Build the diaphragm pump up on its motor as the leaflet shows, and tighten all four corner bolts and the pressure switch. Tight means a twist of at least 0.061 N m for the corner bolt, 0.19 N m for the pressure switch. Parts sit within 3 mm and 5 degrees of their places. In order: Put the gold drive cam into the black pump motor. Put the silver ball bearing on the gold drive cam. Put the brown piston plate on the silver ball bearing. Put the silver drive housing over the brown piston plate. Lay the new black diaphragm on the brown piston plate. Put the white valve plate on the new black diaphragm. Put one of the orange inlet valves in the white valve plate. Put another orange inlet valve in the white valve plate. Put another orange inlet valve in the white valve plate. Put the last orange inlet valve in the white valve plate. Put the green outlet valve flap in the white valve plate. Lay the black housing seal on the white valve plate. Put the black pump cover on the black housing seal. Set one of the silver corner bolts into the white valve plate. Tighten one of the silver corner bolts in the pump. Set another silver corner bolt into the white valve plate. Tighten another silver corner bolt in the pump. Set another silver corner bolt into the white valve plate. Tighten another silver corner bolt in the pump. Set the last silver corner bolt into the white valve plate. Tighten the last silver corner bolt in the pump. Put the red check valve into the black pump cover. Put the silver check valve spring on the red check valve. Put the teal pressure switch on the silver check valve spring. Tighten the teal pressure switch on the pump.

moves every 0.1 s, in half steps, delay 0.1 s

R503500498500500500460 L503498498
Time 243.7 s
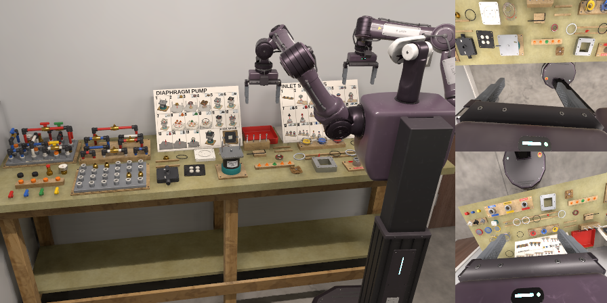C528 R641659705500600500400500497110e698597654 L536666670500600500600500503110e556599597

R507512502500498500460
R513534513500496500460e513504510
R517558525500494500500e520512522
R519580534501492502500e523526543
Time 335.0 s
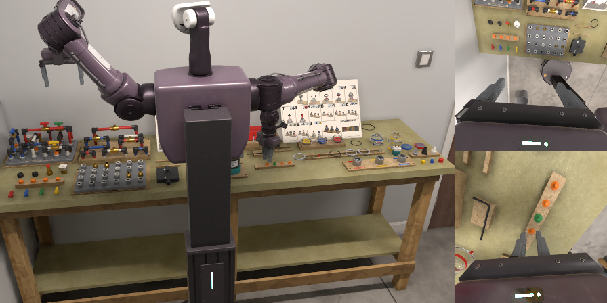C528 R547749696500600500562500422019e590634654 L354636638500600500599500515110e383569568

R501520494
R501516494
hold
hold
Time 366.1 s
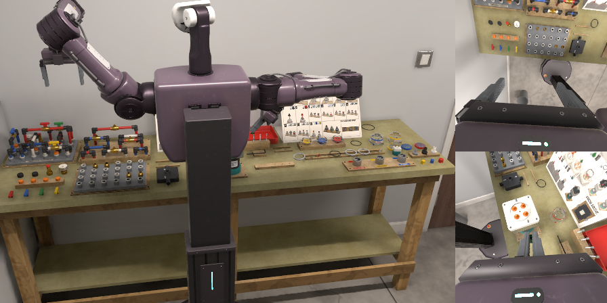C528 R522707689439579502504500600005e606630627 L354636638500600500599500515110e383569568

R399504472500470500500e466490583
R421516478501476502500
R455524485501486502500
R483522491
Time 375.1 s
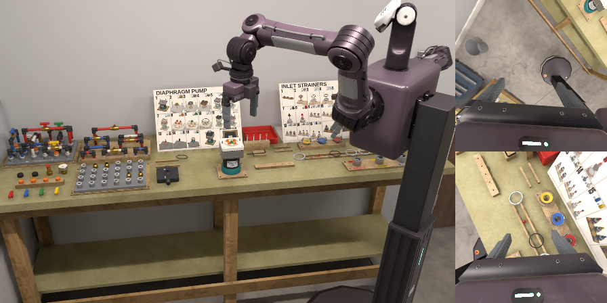C528 R628726721459591509521500598084e726631706 L518636557500600500566500575110e586569522

B452451538
B452450539
B452450539
B452450538
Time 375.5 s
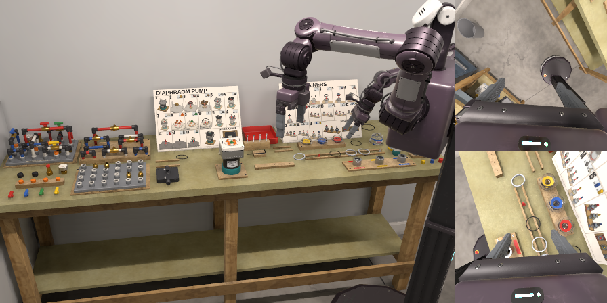C528 R645726720458591504509500600084e742631717 L555636545500600500556500583110e626569518

B454452537
B456454536
B458457534
B460459531
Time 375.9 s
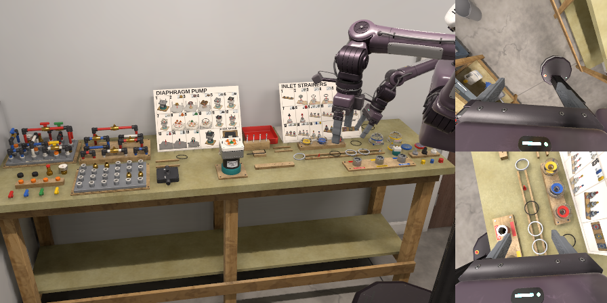C528 R659726722458591499498500600084e756631730 L590636538500600500547500589110e662569519

B464463529
B469468526
B473473522
B477477518
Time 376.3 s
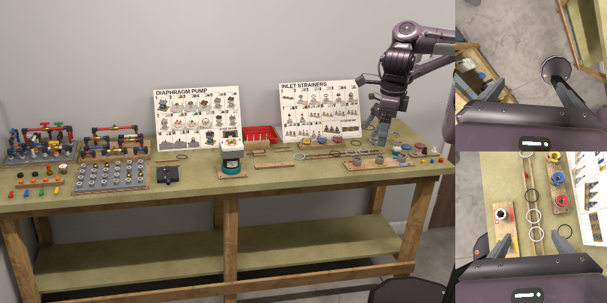C528 R670726724458591495490500599084e765631739 L615635535500600500539500592110e689569522

B483483513
B488488509
B494494505
hold
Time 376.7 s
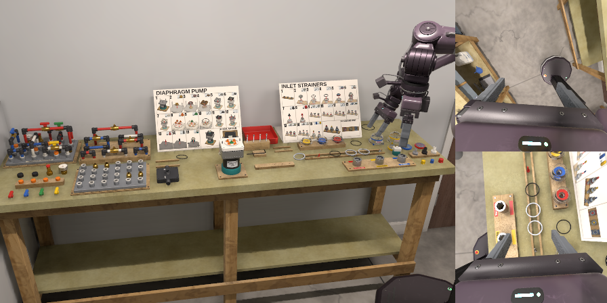C528 R674726725458591494486500599084e769631743 L625635534500600500536500593110e699569523

hold
R505500506499512498500
R518500519498524497500
R530500532498536494500
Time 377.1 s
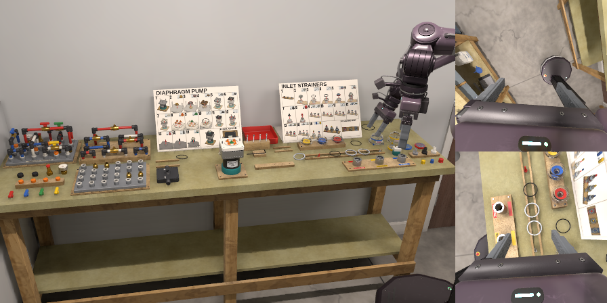C528 R674726727459591497495501600084e770631743 L624636534500600500536500593110e699569523

R538502542498548494500
R540502547495556494500
R538500549495558491500
R538498552495560491500
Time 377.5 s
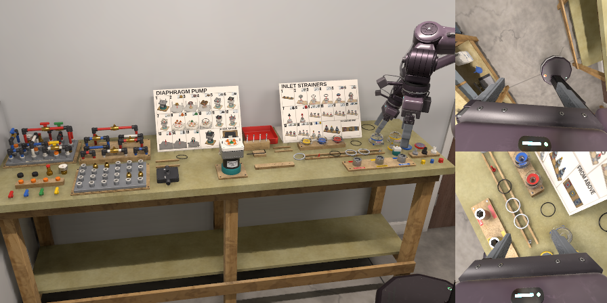C528 R683726737466593510536504593084e774631741 L625636534500600500536500593110e699569523

R538498552495560491500
R540500550495560491500
R541500549495560491500
R541500549495560491500
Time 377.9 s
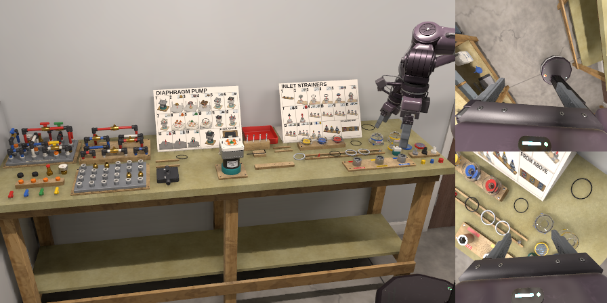C528 R691726748479596519574503567084e774630741 L624636534500600500536500593110e699569523

R536500548495560491500
R526502549493560495500
R515504552493560498500
R505508555492560499500
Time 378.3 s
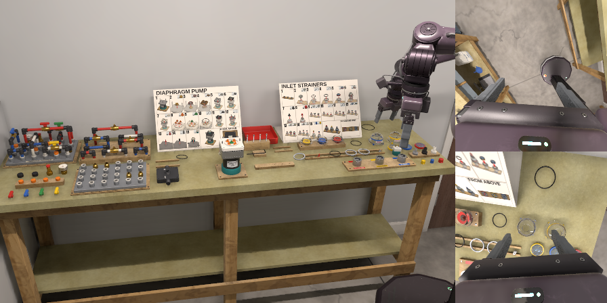C528 R697727760492598521596502527084e771631743 L624636534500600500536500593110e699569523

R499512554491560502500
R496514554492558503500
R496514554491558505500
R495514555491560505500
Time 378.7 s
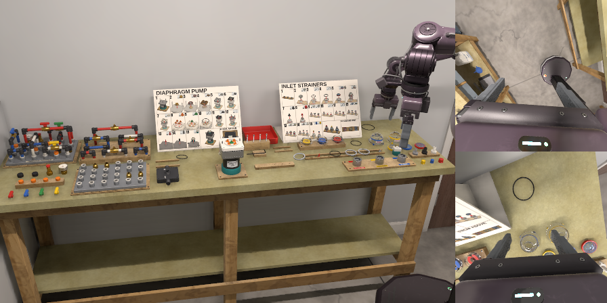C528 R696731772498599515598505481084e763632745 L624636534500600500536500593110e699569523

R495514555492560503500e449502512
R492514555492560503500
R492514555491560505500
R495516552490558503500
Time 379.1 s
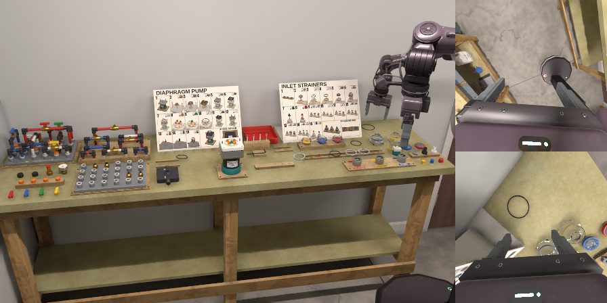C528 R694734785501600508579504438084e752633747 L624636534500600500536500593110e699569523

R495512552492558503500
R494512548492554503500
R494512541492546503500
R495516527497532502500
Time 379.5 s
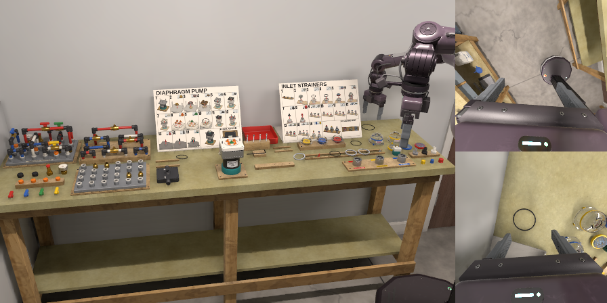C528 R693738796501600500547500412084e740637747 L625636534500600500536500593110e699569523

R499518511498516501500
R500510503501506502500
hold
hold
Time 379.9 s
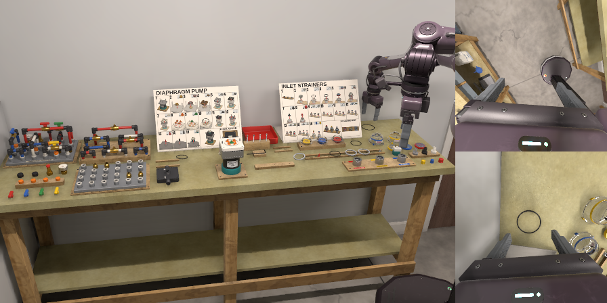C528 R692741798500600500540500408084e737639746 L624636534500600500536500593110e700569523

hold
hold
hold
R506512508
R511528514
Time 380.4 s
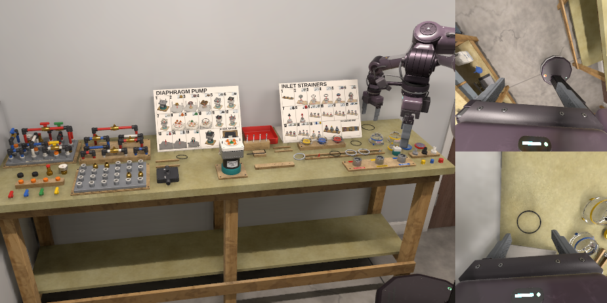C528 R692741798500600500540500408084e736640746 L624636534500600500536500593110e699569523

R507544509499500498500e460524488
R504550502e459528487
R499540498e469528486
R500530497e479522486
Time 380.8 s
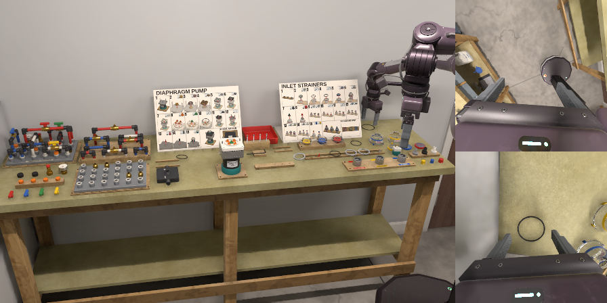C528 R694751800501600499540499408084e728646744 L624635534500600500536500593110e700569523

R502514496e488514491
R502502496e495506494
Re496502495
hold
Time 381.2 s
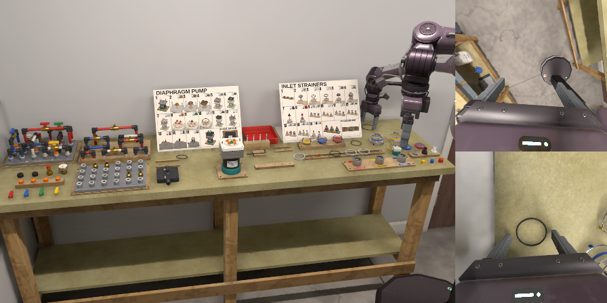C528 R693754800500600500540499408084e727647743 L625636534500600500536500593110e700569523

hold
hold
hold
R502496496
hold
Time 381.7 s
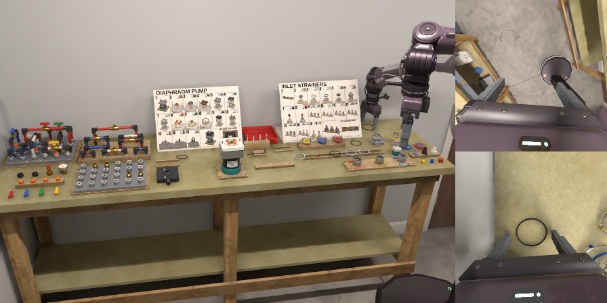C528 R693754800500600500540499408084e727647743 L624636534500600500536500593110e700569523

hold
hold
R502500496
R502502496
R502506496
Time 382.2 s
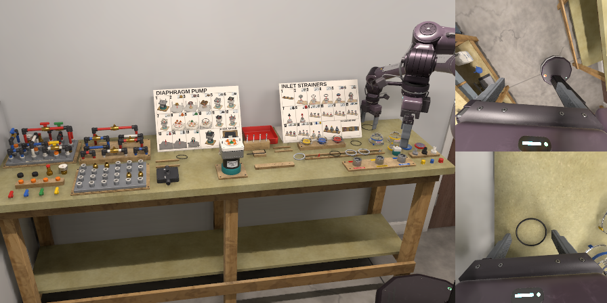C528 R693754800500600500540499408084e727647743 L625636534500600500536500593110e700569523

R503508498
R503506498
R500506497501500502500
R500504497
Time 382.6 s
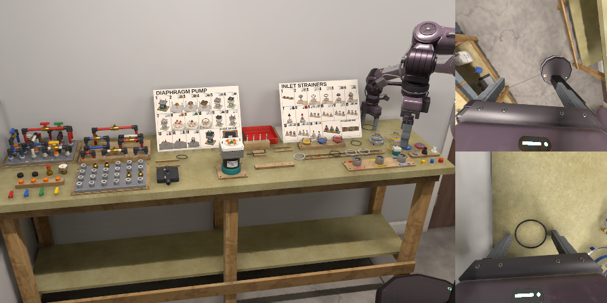C528 R694756800500600500540499408084e726649743 L624636534500600500536500593110e700569523

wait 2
R502498496500500500460
R502498496500500500460
R502498496500500500460
hold
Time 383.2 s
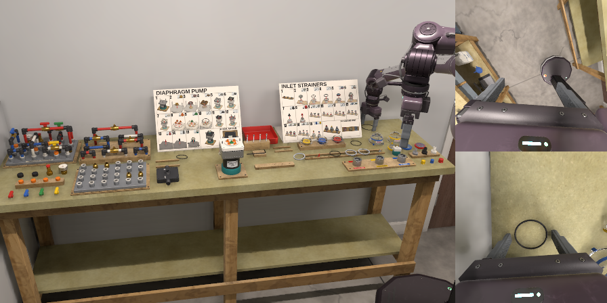C528 R693757800500600500540500408084e727649743 L624636534500600500536500593110e700569523

hold
R503498498500500500460
R503498498500500500490
R503498498502500499490
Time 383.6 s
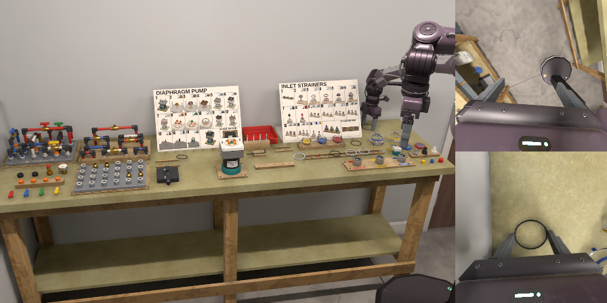C528 R693757800500600500540500408069e726649743 L624636534500600500536500593110e700569523

R502494496500500500490
R502476496
R500454497
R499428496
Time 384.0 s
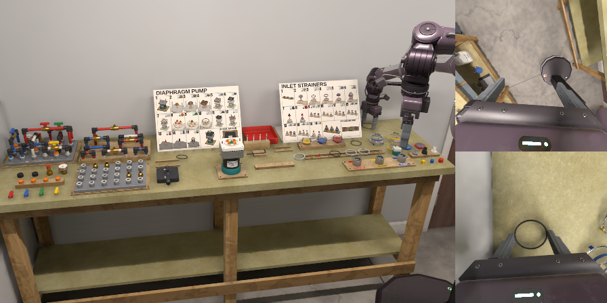C528 R693752800500600500540500408069e730645744 L624636534500600500536500593110e700569523

R499408488500498500500
R496402475500496500500
R492406463500494500500
R487412451499492498500
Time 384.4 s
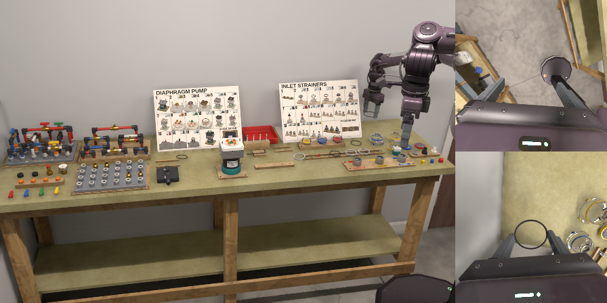C528 R692732795500600500543501410069e742634747 L625636534500600500536500593110e700569523

R483418440499488498500
R481428431500486500500
R478440423500486500500
R477468416499484498500
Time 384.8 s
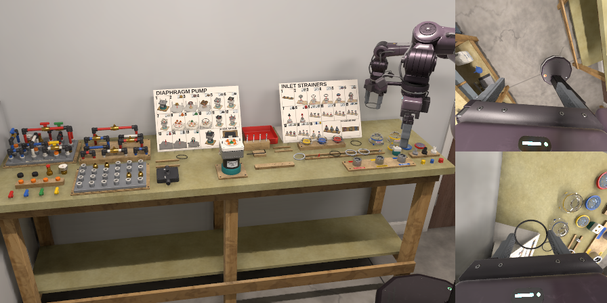C528 R687716781500600501551501414069e751630747 L624636534500600500536500593110e699569523

R478500410499482498500
R478530413498484501500
R480550419498484501500
R484550434498486501500
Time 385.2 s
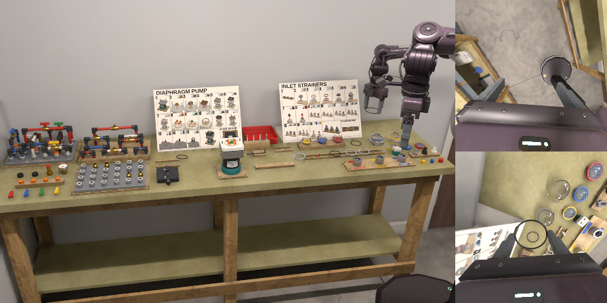C528 R682721762500600500562500422069e751631747 L624636534500600500536500593110e699569523

R487538451500490500500
R493520472e486498501
hold
hold
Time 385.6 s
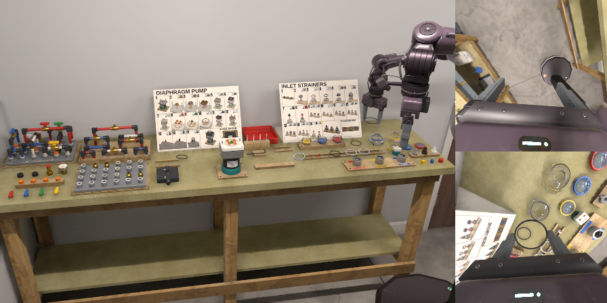C528 R680727756500600501565500424069e749632747 L624636534500600500536500593110e699569523

R502498499
hold
B501501499
B504505498
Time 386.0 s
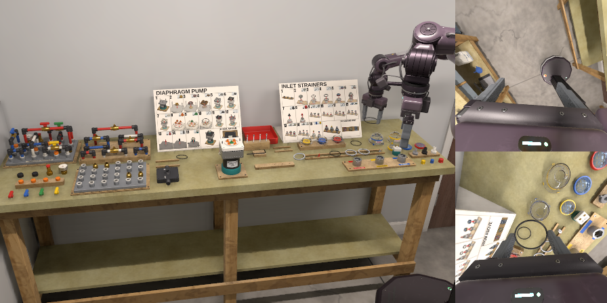C528 R680727756500600500565500424069e748632747 L624636534500600500536500593110e699569523

B509510496
B513514494
B516517492
B519520491
